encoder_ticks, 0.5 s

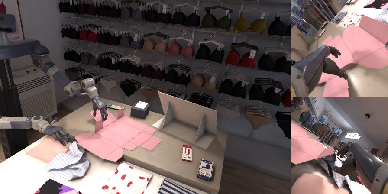R joints 35 25 -75 81 -60 -40 87, 636 -105 48, 74 -4 -67, 67 -3 74, 38, tips 15 20 124, 24 73 126, 6 73 126, -10 40 66, -22 39 60. L joints 13 54 -32 66 21 -76 10, 671 152 105, 0 0 -100, -99 13 0, 73, tips 15 -3 126, 24 -91 125, 6 -90 125, -10 -40 66, -21 -39 60. Torso joints 610. Base. Camera 1460 -783 820, -40 82 -41, 88 46 7
2448,2336,1194,2967,1360,1588,3042,38,15,20,124,24,73,126,6,73,126,-10,40,66,-22,39,60,2201,2662,1688,2801,2286,1179,2162,73,15,-3,126,24,-91,125,6,-90,125,-10,-40,66,-21,-39,60,610,0,0,2048

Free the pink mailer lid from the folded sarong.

2379,2394,1234,2881,1363,1598,3102,38,15,20,125,24,74,126,6,74,126,-10,40,66,-21,39,60,2210,2613,1663,2781,2274,1249,2164,44,15,-16,125,24,-75,125,6,-73,125,-10,-40,66,-21,-39,60,611,0,0,2048
